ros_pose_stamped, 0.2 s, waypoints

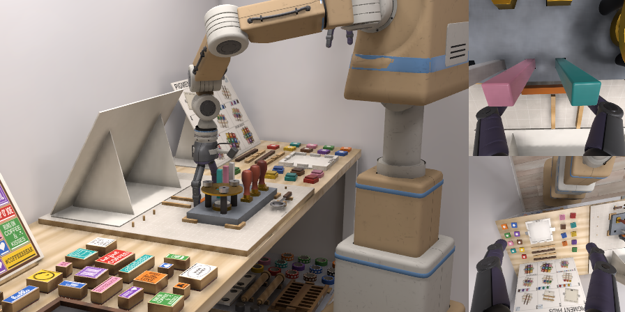R 287 -195 401, 0 0 -100, 0 100 0, 126, tips 0 -74 146, 0 74 147. L 393 342 30, 0 0 -100, -21 98 0, 89, tips 0 56 146, 0 -50 146. Base. Camera -598 1701 540, 54 -81 -23, -83 -56 1
right_pose: {position: {x: 0.2867, y: -0.1953, z: 0.4009}, orientation: {x: -0.001, y: -1.000, z: 0.000, w: 0.001}}
right_gripper: {position: 0.1261}
right_thumb: {thumb_x: 0.0000, thumb_y: -0.0744, thumb_z: 0.1461}
right_index: {index_x: 0.0000, index_y: 0.0736, index_z: 0.1467}
left_pose: {position: {x: 0.3927, y: 0.3418, z: 0.0302}, orientation: {x: 0.108, y: -0.994, z: 0.000, w: 0.000}}
left_gripper: {position: 0.0891}
left_thumb: {thumb_x: 0.0000, thumb_y: 0.0560, thumb_z: 0.1463}
left_index: {index_x: 0.0000, index_y: -0.0497, index_z: 0.1463}
base: {forward: 0.0000, left: 0.0000, turn_left: 0.000}

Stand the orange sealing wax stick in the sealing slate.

left_pose: {position: {x: 0.3927, y: 0.3419, z: 0.0300}, orientation: {x: 0.108, y: -0.994, z: 0.000, w: 0.000}}
left_gripper: {position: 0.0706}
left_thumb: {thumb_x: 0.0000, thumb_y: 0.0450, thumb_z: 0.1463}
left_index: {index_x: 0.0000, index_y: -0.0357, index_z: 0.1463}
base: {forward: 0.0000, left: -0.0002, turn_left: 0.000}
